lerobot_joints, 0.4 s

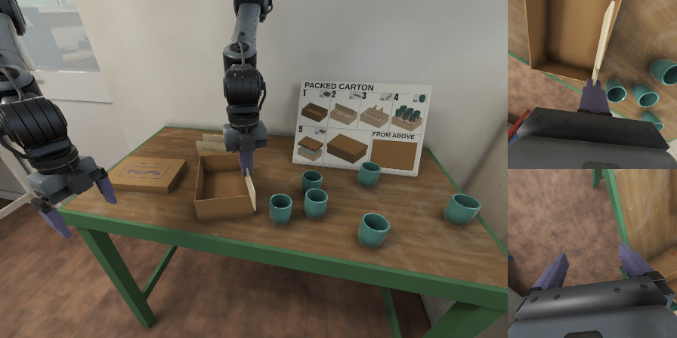R joints -26 13 -16 98 -12 -69 -16, 227 -199 132, 0 0 -100, -73 69 0, 94. L joints -30 9 -22 101 10 -70 6, 205 161 144, 0 0 -100, 12 99 0, 2. Torso joints 786. Base. Camera 679 31 484, -78 25 -57, 32 95 -2
{"right_j1.pos": -25.8, "right_j2.pos": 12.9, "right_j3.pos": -15.9, "right_j4.pos": 97.9, "right_j5.pos": -11.8, "right_j6.pos": -69.4, "right_j7.pos": -15.7, "right_grip.pos": 100, "left_j1.pos": -29.5, "left_j2.pos": 8.6, "left_j3.pos": -21.6, "left_j4.pos": 101.2, "left_j5.pos": 10.0, "left_j6.pos": -70.3, "left_j7.pos": 6.4, "left_grip.pos": 2, "t1.pos": 786.0, "forward.pos": 0.0, "left.pos": 0.0, "turn_left.pos": 0.0}

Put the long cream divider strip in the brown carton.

{"right_j1.pos": -25.7, "right_j2.pos": 12.9, "right_j3.pos": -15.9, "right_j4.pos": 98.0, "right_j5.pos": -11.7, "right_j6.pos": -69.4, "right_j7.pos": -15.7, "right_grip.pos": 100, "left_j1.pos": -33.5, "left_j2.pos": 16.2, "left_j3.pos": -38.1, "left_j4.pos": 103.2, "left_j5.pos": 22.6, "left_j6.pos": -65.7, "left_j7.pos": 8.8, "left_grip.pos": 0, "t1.pos": 786.0, "forward.pos": -0.2, "left.pos": -0.2, "turn_left.pos": 0.0}
